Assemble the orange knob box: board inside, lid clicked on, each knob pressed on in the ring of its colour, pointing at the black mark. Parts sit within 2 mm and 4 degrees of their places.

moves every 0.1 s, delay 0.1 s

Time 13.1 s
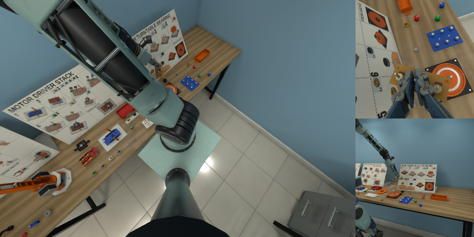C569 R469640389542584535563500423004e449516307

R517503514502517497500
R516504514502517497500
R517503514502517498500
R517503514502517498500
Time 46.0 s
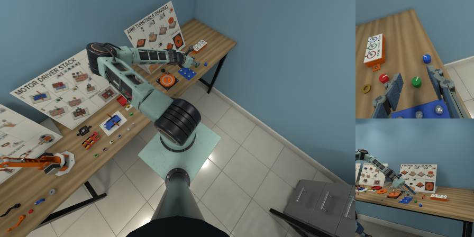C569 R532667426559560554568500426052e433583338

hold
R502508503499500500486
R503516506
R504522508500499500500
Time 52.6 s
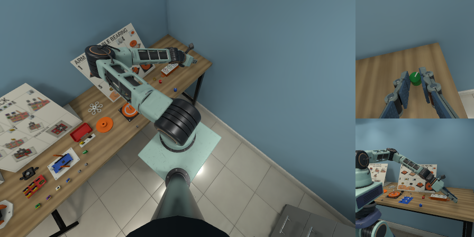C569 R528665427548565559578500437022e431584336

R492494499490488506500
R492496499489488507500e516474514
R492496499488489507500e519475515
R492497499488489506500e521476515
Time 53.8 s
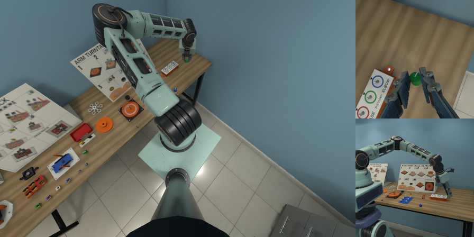C569 R515660425503592538600500492022e449562349

R489500500504483501500e502499501
R489500500505483501500
R489500500507484502500
R489500500507485502500
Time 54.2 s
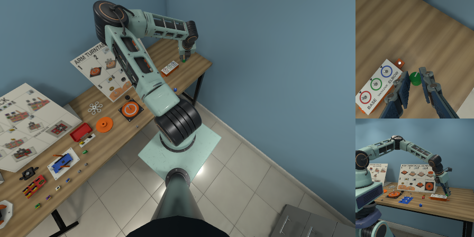C569 R510660425492590542598500518022e450561349

R490500499507485503500
R490500499508485504500
R490500500508485504500e509505508
R489500500508485504500
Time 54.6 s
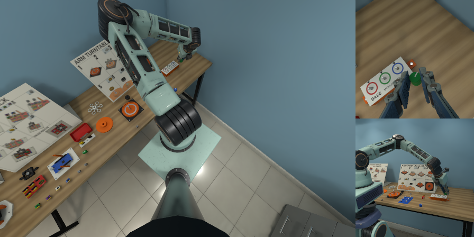C569 R505660425478584549592500540022e453560351

R489500500507485505500
R490500499507485505500
R490500499506484505500
R489501499506484506500
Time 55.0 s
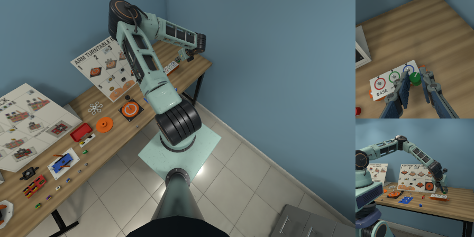C569 R501660425462576552580500559022e459563355

R490500499505484506500
R489500499504484505500
R489501499504484505500
R489501499503484505500
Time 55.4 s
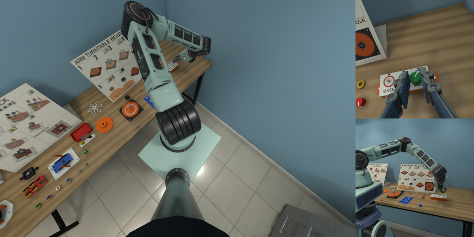C569 R496659424444569546563500577022e467567360

R489502499502483505500
R488503499502483504500e513517507
R489505499501484503500
R489507498501483503500
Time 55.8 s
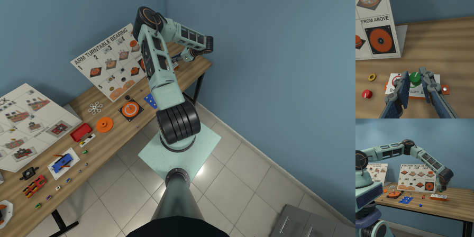C569 R491660424429563533542500591022e474573364

R490509498501484502500
R491510498500487501500e513509504
R493508499500490501500e513503503
R496505499500494501500e510500502
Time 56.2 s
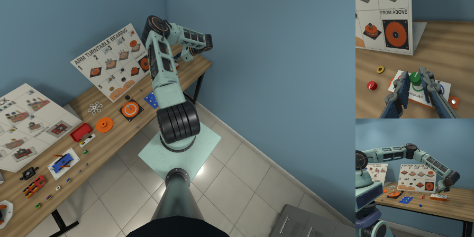C569 R486664423422560516519500598022e480579366

R499502499500497500500
R499500500
hold
hold
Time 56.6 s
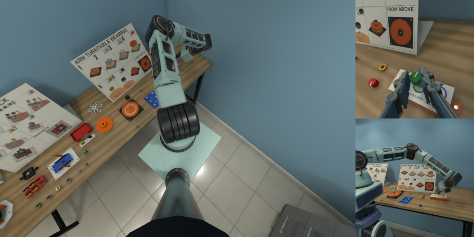C569 R485665423420560511513500599022e483579367

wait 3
R501500501
hold
R500500500
hold
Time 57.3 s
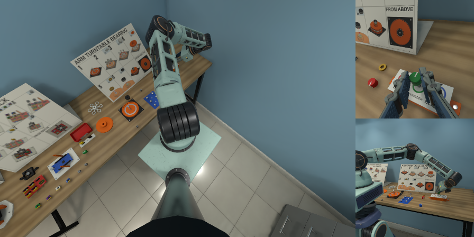C569 R485665423421560511513500599022e483579367

hold
R503501501
R505502501
R503503501
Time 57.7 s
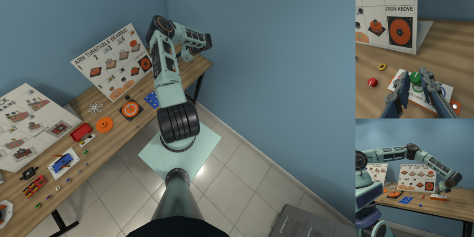C569 R486665424421560511513500599022e484579367

R500504500
R499504500
R499503500
R499503500
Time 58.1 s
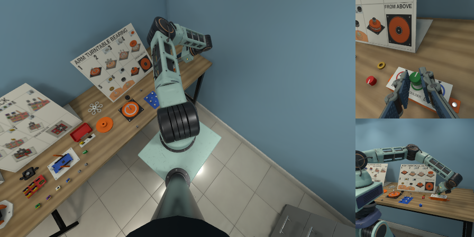C569 R486667424421560511513500599022e484581367

R498503500
R499504500
R500505500
hold
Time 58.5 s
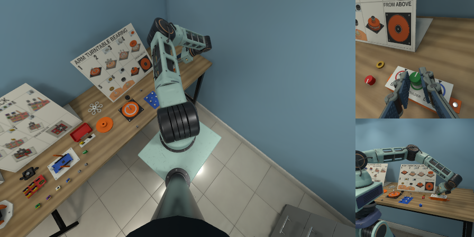C569 R486668424421560511513500599022e484581367

hold
hold
R500503500
R500506500
R500508500
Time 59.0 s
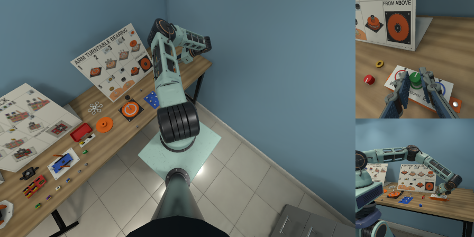C569 R486669424421560511513500599022e485582367

R500509500500500500500
hold
hold
R499507500499500498500
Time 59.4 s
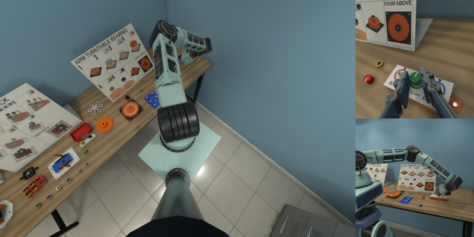C568 R486670424419558511513499599022e486583368

R499504500
R500501500
R500499500
R500498500
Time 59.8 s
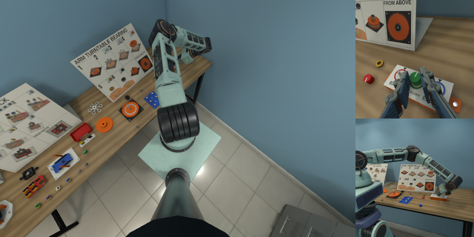C569 R486669424420559511513499599022e486583367

hold
hold
hold
R500502500
R500503500500500500515
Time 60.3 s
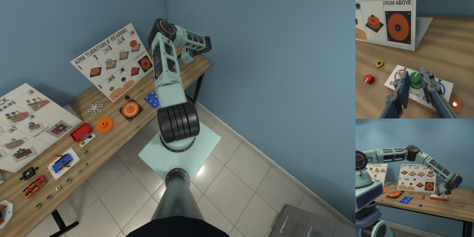C569 R486669424420560511513500599022e485582367

R500502500500500500508
R500502500
hold
hold
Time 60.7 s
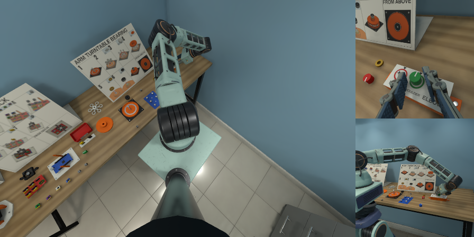C569 R486670424420560510513500599037e485583367

hold
hold
hold
R500499500
R501493500
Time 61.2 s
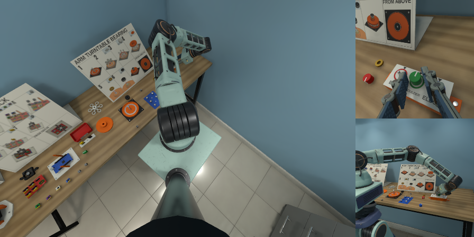C569 R486670424420560511513500599030e485583367

R502487500500500500522
R505483499
R508481499
R509484499e508484500
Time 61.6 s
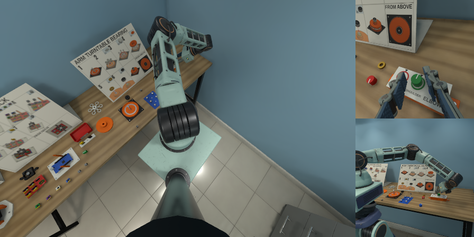C569 R487665424420560511513500599042e485580367

R507489499e511486501
R504495500
R501498500
hold
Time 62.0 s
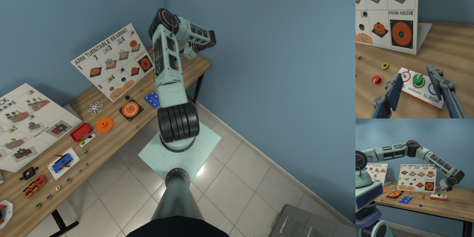C569 R490660423420560511513500599052e488574367

hold
R500501499500503500500
R500501498500507500500
R499500496500512500500
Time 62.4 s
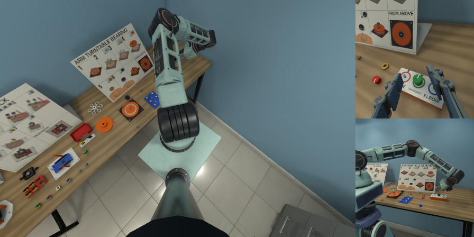C569 R490660423421560512515500599052e487574367

R500500495500515499500
R500500495500517498500
R500501495499517498500
R500501494499517498500
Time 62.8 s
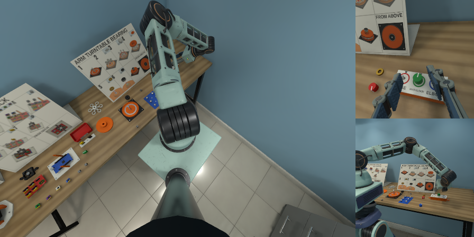C569 R490660421426560529535499593052e480567365

R500501494499518498500
R500500494498518498500
R500501494498517497500
R500501494498517497500
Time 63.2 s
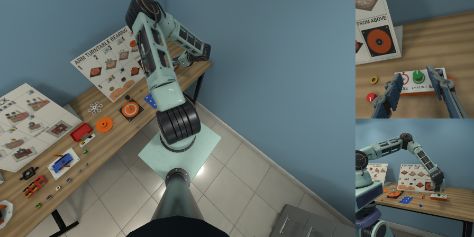C569 R490661418438563546560500580052e472560360

R500501494497517497500
R500501494497517497500
R500501494496517497500
R499501495496517497500
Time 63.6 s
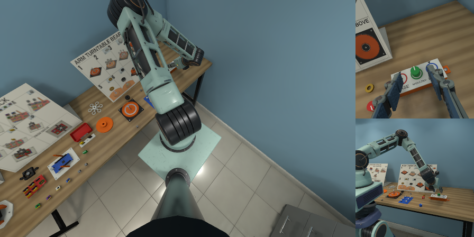C569 R490661416454568558578500562052e463553354

R499501495496517497500
R499501495496517498500
R500501495497517498500
R500502495497518498500
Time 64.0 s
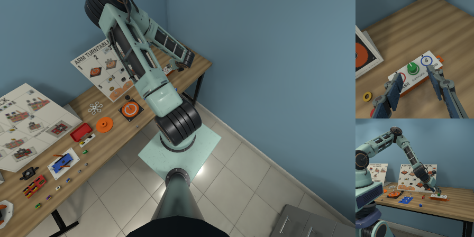C569 R490662413472573563592500540052e454547346

R499502495497518499500
R498501495498518500500
R498501494499517500500
R498501491500517499500
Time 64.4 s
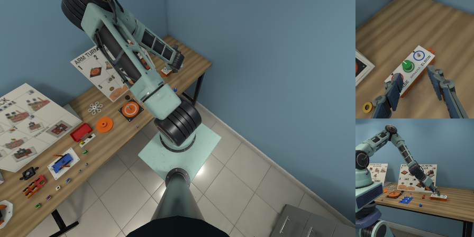C569 R489663411491576565599501514052e447543337

R498502489501518499500
R497502487503518499500
R497502484504517499500
R497501482504517499500
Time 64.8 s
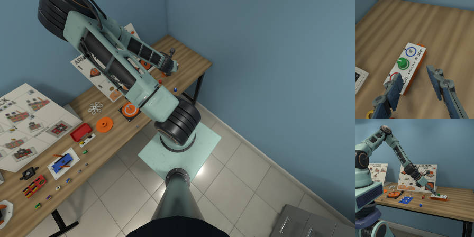C569 R488664406509575566599500487052e437544327

R498501481505517499500
R500501479505518498500
R501501477505518498500
R501501475505517498500
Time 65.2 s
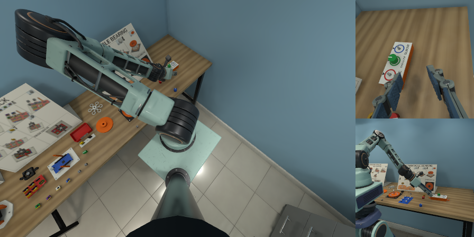C569 R488664397527571565592500462052e425550312

R502502473504517498500
R503502473503517497500
R503502474502518497500
R502502476502518498500
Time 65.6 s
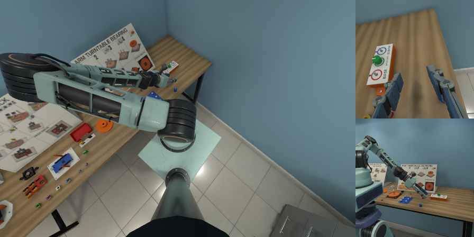C569 R489665385546566560579500439052e415560294

R501503476502518499500
R500502478501516499500
R499502481500515499500
R500502486500511500500
